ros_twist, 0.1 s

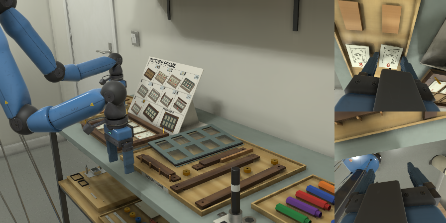R 442 -394 941, 0 0 -100, 36 -93 0, 94. L 519 445 880, 0 0 -100, 38 -93 0, 64. Base. Camera 365 -1520 1470, 19 93 -31, 97 -22 -5

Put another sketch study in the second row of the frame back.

right_twist: {linear: {x: 0.000, y: 0.000, z: 0.000}, angular: {x: 0.00, y: 0.00, z: 0.00}}
right_gripper: {position: 0.094}
left_twist: {linear: {x: 0.004, y: 0.003, z: -0.008}, angular: {x: 0.00, y: 0.00, z: 0.00}}
left_gripper: {position: 0.064}
cmd_vel: {linear: {x: 0.000, y: 0.000}, angular: {z: 0.00}}
